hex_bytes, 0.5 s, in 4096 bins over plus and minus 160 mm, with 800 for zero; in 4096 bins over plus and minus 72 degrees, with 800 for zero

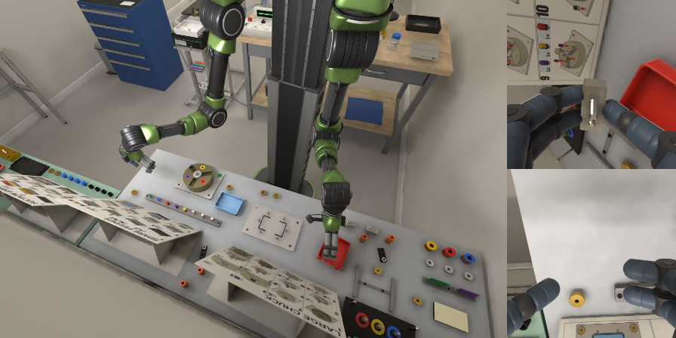R -533 859 630, 0 100 1, 94 0 -35, 50, tips 0 -34 131, 12 33 132, -12 33 132. L 223 850 246, -5 70 -72, 23 71 67, 15, tips 0 17 145, 12 -14 146, -12 -14 146. Base. Camera 1808, -4 81 58, 100 4 0

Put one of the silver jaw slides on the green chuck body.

80080080080080080099C800800800800800800800800800C9B7DD7917D28FF615FF1800800800800800800800800800800800800
